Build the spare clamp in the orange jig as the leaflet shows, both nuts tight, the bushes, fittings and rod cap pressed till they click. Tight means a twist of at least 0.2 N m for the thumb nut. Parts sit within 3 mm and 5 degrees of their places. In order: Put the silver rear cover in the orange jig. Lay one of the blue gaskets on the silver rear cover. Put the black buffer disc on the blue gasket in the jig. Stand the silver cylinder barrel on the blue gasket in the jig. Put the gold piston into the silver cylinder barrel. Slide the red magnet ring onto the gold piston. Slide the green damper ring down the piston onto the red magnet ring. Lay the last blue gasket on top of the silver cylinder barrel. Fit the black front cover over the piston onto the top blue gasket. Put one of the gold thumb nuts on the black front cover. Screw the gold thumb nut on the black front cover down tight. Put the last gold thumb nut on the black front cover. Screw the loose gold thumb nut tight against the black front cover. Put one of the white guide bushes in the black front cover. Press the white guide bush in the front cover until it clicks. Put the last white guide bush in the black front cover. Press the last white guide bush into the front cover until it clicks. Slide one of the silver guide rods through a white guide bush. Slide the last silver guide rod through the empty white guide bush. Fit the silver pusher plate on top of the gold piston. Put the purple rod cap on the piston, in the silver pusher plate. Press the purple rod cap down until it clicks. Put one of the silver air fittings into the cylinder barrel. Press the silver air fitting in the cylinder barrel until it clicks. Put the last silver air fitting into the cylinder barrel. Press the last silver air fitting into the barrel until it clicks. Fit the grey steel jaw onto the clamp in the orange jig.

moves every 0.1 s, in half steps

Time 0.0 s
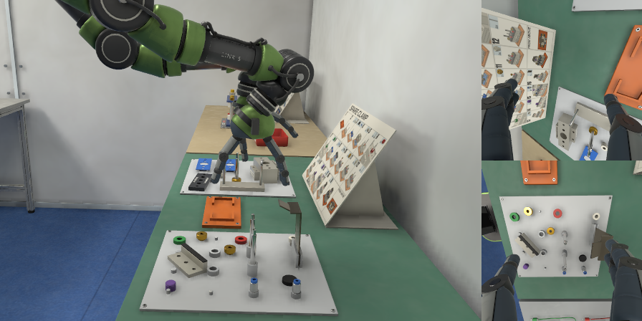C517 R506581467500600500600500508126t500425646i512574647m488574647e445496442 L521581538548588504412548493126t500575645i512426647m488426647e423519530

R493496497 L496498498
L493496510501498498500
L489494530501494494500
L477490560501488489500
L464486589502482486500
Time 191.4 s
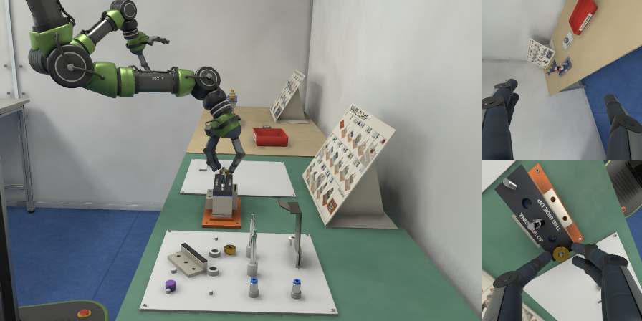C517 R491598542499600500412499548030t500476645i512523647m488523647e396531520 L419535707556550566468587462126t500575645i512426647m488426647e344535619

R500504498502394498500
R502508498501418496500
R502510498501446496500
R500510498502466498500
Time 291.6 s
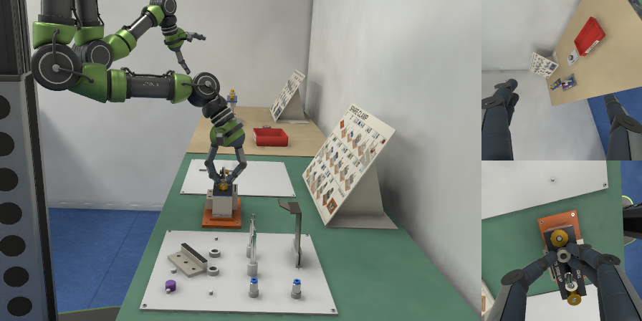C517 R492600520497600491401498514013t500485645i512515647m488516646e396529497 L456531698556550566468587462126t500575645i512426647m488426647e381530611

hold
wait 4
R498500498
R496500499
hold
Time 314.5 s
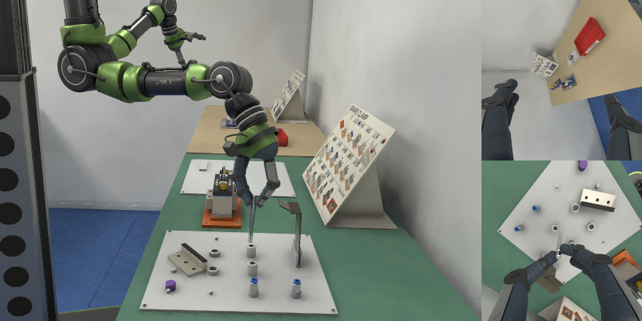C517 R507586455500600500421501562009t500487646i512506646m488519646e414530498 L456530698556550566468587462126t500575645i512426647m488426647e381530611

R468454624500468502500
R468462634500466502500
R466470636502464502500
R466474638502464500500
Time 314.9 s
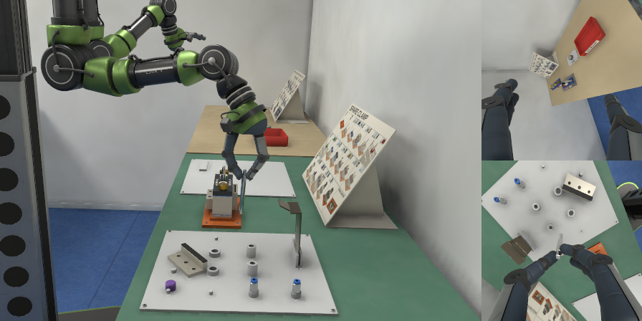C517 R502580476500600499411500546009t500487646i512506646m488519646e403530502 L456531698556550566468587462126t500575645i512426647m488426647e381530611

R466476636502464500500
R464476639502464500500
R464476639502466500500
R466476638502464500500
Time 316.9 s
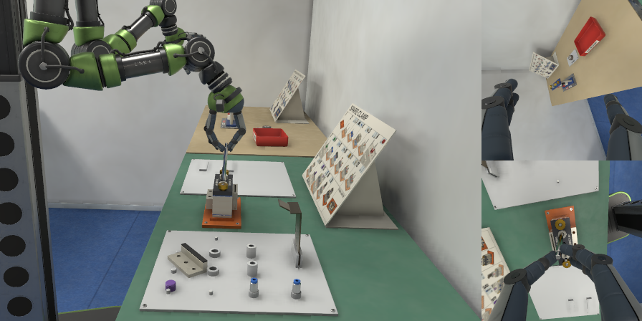C517 R491578521501600500400501507009t500487646i512506646m488519646e391528496 L456531698556550566468587462126t500575645i512426647m488426647e381530611

R489504498504500491500
R492502499
R496502499
R498504498
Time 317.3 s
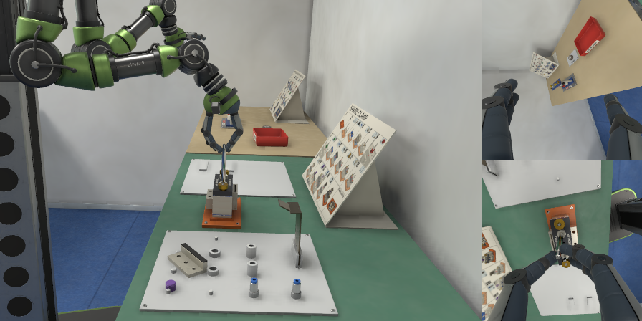C517 R490578521505600502400505508009t500487646i512506646m488519646e387528495 L456531698556550566468587462126t500575645i512426647m488426647e381530611

R498506498
R498508498
R498508498
R498506498
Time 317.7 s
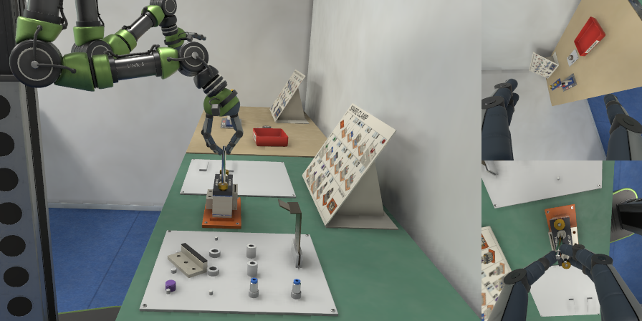C517 R490580521505600502400505507009t500487646i512506646m488519646e387528495 L456531698556550566468587462126t500575645i512426647m488426647e382530611

hold
hold
hold
hold
R498506500
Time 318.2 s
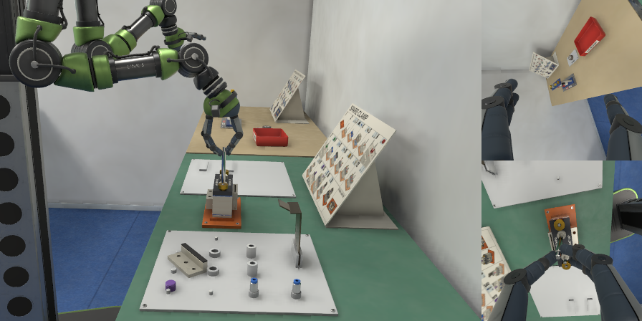C517 R490580521505600502400505507009t500487646i512506646m488519646e387528495 L456531698556550566468587462126t500575645i512426647m488426647e382530611

R498516500
R498522500
R498524498
R498526498
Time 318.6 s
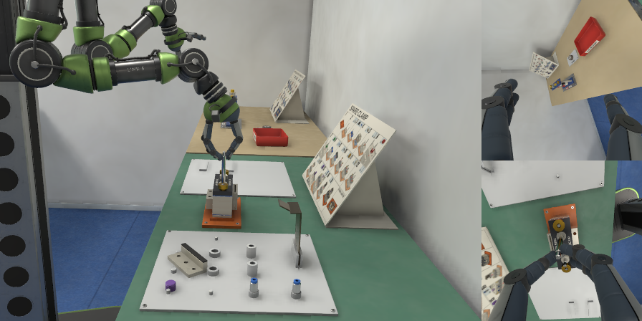C517 R490584521505600502400505507009t500487646i512506646m488519646e387528495 L456531698556550566468587462126t500575645i512426647m488426647e382530611

R498530498
R498546498
R498560498
R498564498
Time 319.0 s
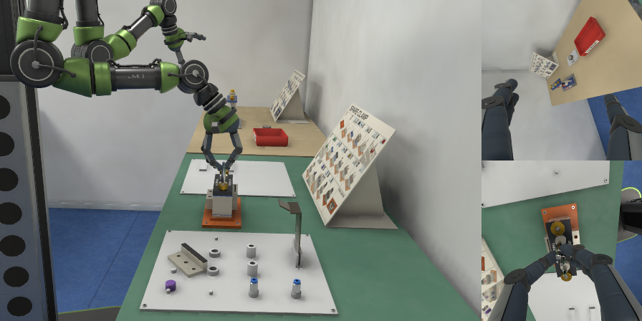C517 R490590521505600502400504507009t500487646i512506646m488519646e388528495 L456531698556550566468587462126t500575645i512426647m488426647e382530611

R498558498
R498538498
hold
hold
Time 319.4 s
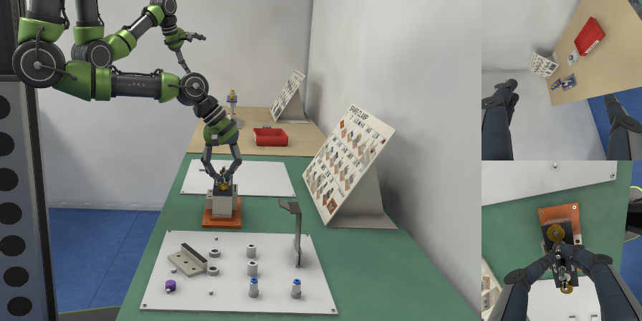C517 R490598521505600502400504508009t500487646i512506646m488519646e388528496 L456531698556550566468587462126t500575645i512426647m488426647e382530611

hold
hold
Rt500501500i500501500
Rt500499500i500499500
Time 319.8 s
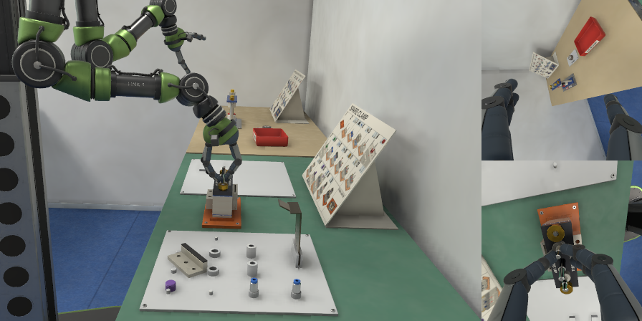C517 R490598521505600502400505508009t500486646i512506646m488519646e388528496 L456531698556550566468587462126t500575645i512426647m488426647e381530611

Rt500498500i500501500m500502500
Rt500497500i500502500m500503500
Rm500501500
Rm500498500
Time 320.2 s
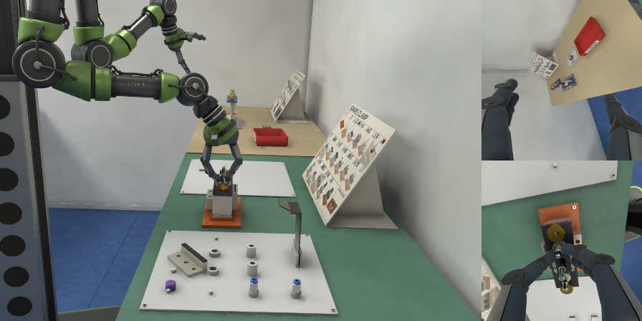C517 R490598521505600502400505508015t500483646i512509646m488521646e388528496 L456531698556550566468587462126t500575645i512426647m488426647e382530611

Rt500498500i500506500m500496500
Rt500499499i500506500m500495500
Ri500506500
R498498500
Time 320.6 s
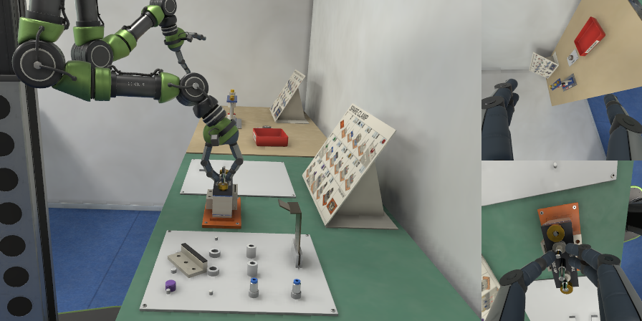C517 R490598521505600502400505508016t500482645i512514646m488517646e388528496 L456531698556550566468587462126t500575645i512426647m488426647e382530611

R498488500498500502500
R498472500499500504500
R500458498497500507500
R500454498497500507500
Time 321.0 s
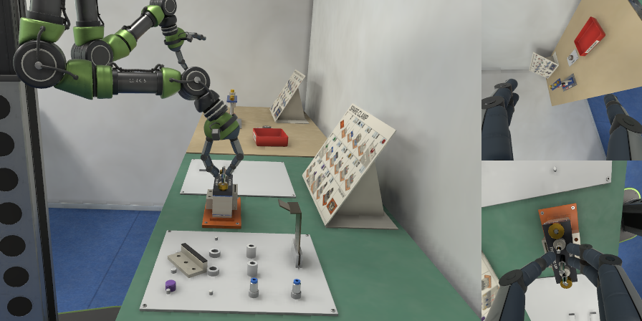C517 R490595521503600501400503508016t500482645i512516646m488516646e389528496 L456531698556550566468587462126t500575645i512426647m488426647e382530611

R498462498497500507500
R498476500
hold
hold
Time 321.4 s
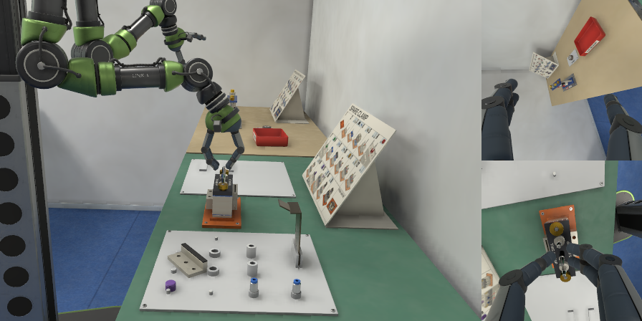C517 R490590521500600500400500508016t500482645i512516646m488516646e390528496 L456531698556550566468587462126t500575645i512426647m488426647e382530611

R498498498
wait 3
R497492492499516496500t500497500i500504500m500503500
R495484485501536492500
R491484475501560486500
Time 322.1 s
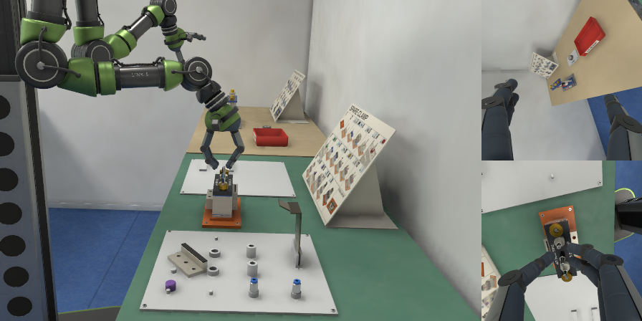C517 R490589521502600500401502515020t500480645i512518646m488518646e389528496 L456531698556550566468587462126t500575645i512426647m488426647e382530611

R490490467505578481500
R489498463506588479500
R491504461508592478500
R491508461512592477500
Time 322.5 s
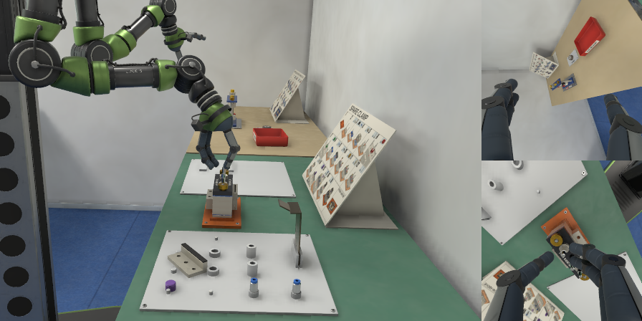C517 R488588515512599500418510557023t500479645i512519646m488519646e387527494 L456531698556550566468587462126t500575645i512426647m488426647e381530611

R491510461514592477500
R491510461516592477500
R490510459518592476500
R490510459520592478500
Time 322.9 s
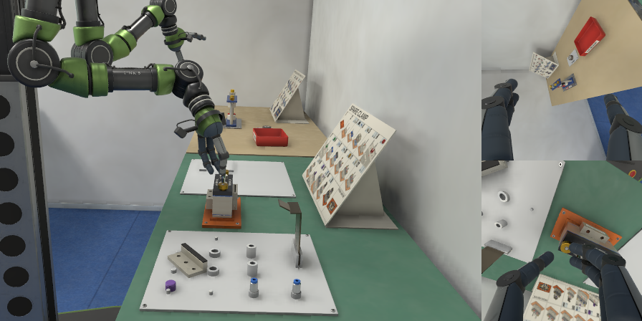C517 R487590509525597500458511590023t500479645i512520646m488519646e387527493 L456531698556550566468587462126t500575645i512426647m488426647e382530611

R489510459523592480500
R491510461525592483500
R490512459528592485500
R490512459528592489500
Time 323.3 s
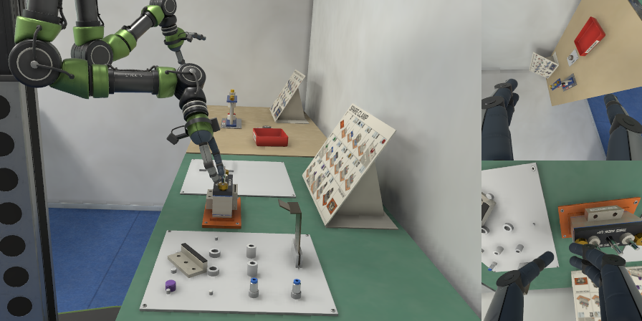C517 R486592503534594498509499600023t500479645i512520646m488519646e387528495 L456531698556550566468587462126t500575645i512426647m488426647e382530611

R490512459529592491500
R491512461529592493500
R491510461529592493500
R491510461530592495500
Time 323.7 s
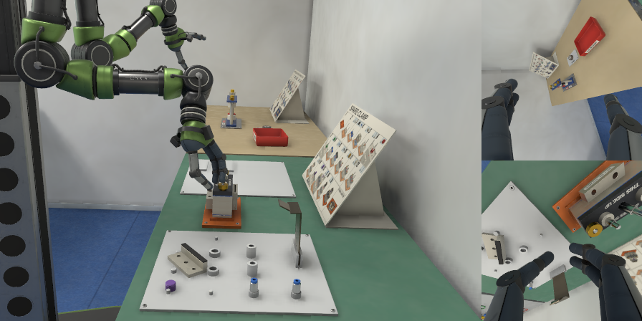C517 R485594497537593495551484584023t500479645i512520646m488519646e390528498 L456531698556550566468587462126t500575645i512426647m488426647e382530611

R490510459530592495500
R490512459528592495500
R490512459528592495500
R490510459528590495500
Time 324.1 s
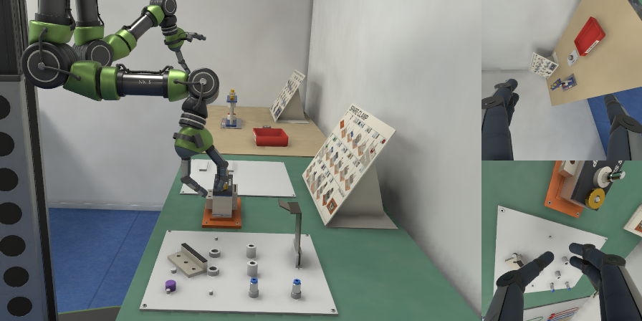C517 R484596490537593490587469538023t500479645i512520646m488519646e393529501 L456531698556550566468587462126t500575645i512426647m488426647e382530611

R490510459529590493500
R491510461527592491500
R491512461527592491500
R491512461527592491500
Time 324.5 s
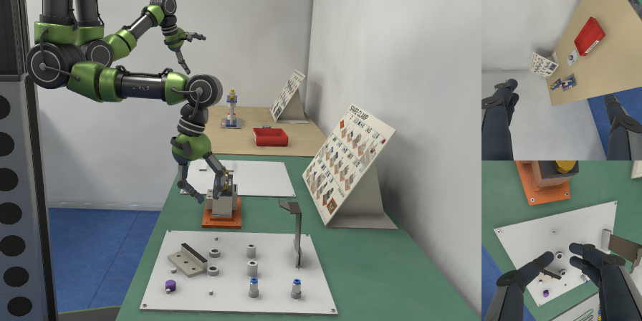C517 R482598483535593486592463486023t500479645i512520646m488519646e395529504 L456531698556550566468587462126t500575645i512426647m488426647e381530611

R490510459529592491500
R490510459529592493500
R490510459528592495500
R493510461528592497500
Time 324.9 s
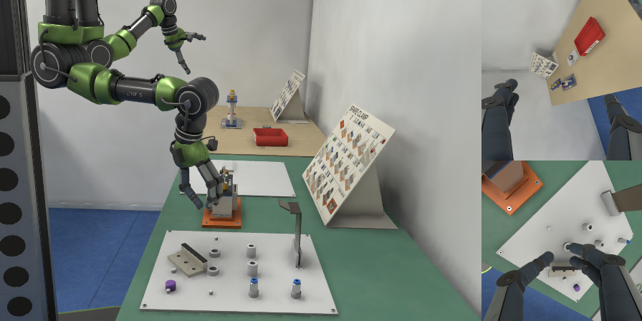C517 R481599478532594484574465442023t500479645i512520646m488519646e397529506 L456531698556550566468587462126t500575645i512426647m488426647e382530611

R493510461528592499500
R493512461527592501500
R492510459525592504500
R492510459524592508500
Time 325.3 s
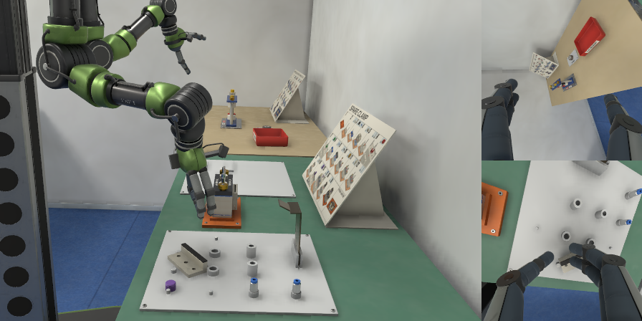C517 R480602470522596484528478407023t500479645i512520646m488519646e400530506 L456531698556550566468587462126t500575645i512426647m488426647e382530611

R493510461522592508500
R493512461520594511500
R493512461518594511500
R493514461514594512500
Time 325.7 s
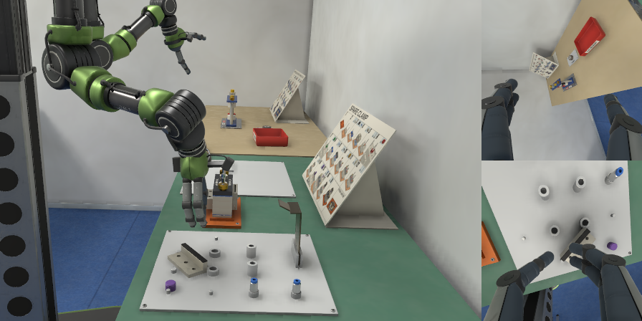C517 R479604464509599488478490403023t500479645i512520646m488519646e403530505 L456531698556550566468587462126t500575645i512426647m488426647e382530611

R491516461510594512500
R493520461506594513500
R493524463504590513500
R495532470502572512500
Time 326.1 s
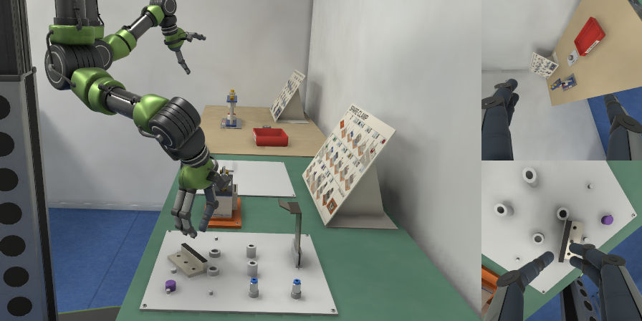C517 R478607458496600492433491427023t500479645i512520646m488519646e404530504 L456530698556550566468587462126t500575645i512426647m488426647e381530611

R496538480501548508500
R496532491499526504500
hold
hold
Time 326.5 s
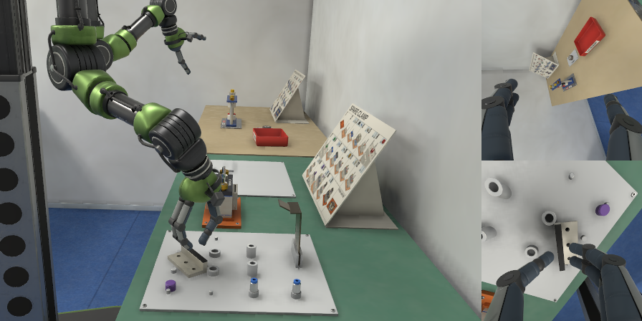C517 R478612455490599494419489443023t500479645i512520646m488519646e406530503 L456531698556550566468587462126t500575645i512426647m488426647e382530611

hold
hold
hold
hold
R498516500
